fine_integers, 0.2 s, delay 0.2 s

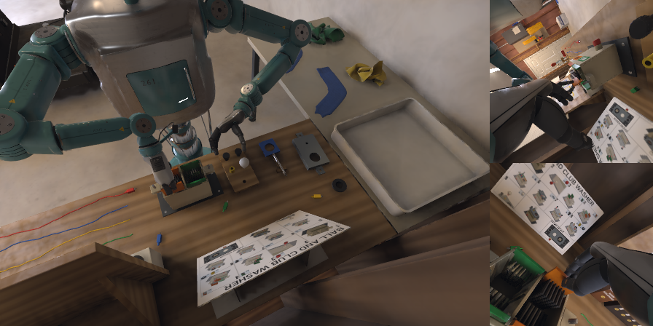R 440 -89 176, 3 -4 -100, 100 -3 3, 0, tips 15 38 124, 21 52 125, 6 53 125. L 401 135 208, 93 -25 -26, 26 97 0, 81, tips 16 1 125, 21 -94 126, 4 -95 125. Base. Camera 831 3 863, -47 21 -86, 40 92 0
44017,-8942,17553,22154,21563,-127,0,1521,3786,12363,2092,5228,12501,568,5296,12486,40130,13484,20778,2380,18214,-1892,8061,1557,125,12469,2126,-9408,12557,393,-9463,12548,0,0,0

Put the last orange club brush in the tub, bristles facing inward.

43956,-9002,14565,22160,21563,-112,0,1906,6885,10862,1903,3087,11400,431,4221,11945,40113,13469,20787,2382,18216,-1895,8062,1572,173,12457,2103,-9483,12543,389,-9545,12545,-5,-11,-1
